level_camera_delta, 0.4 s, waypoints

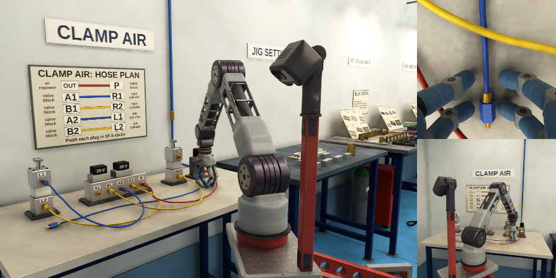R -15 456 1562, 1 100 2, -78 0 62, 23, tips 19 -19 147, 18 20 146, -18 20 147, -18 -21 146. Base. Camera 474, 0 15 99, 100 1 0

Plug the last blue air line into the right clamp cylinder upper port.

R500503500500500500485t500508500i500492500m500492500r500506500 B500500500
